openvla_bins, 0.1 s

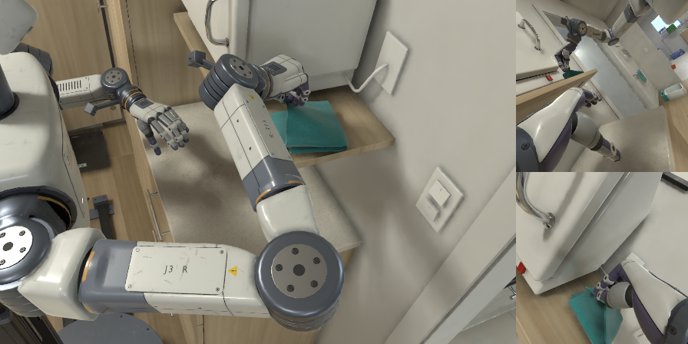R 52 -150 863, 23 36 90, 62 -77 15, 0, tips 15 43 125, 22 50 125, 3 50 127, -13 47 122, -27 49 109. L -228 -60 1086, 46 86 22, -57 10 82, 96, tips 15 12 123, 21 -106 124, 4 -106 125, -13 -107 122, -28 -104 102. Base. Camera 1778, 8 -68 -73

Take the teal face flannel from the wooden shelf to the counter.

125 123 115 121 122 130 0 128 128 128 128 128 128 128 128 128 128 128 128 128 128 128 128 128 128 128 128 128 255 128 128 128 128 128 128 128 128 128 128 128 128 128 128 128 128 128 128
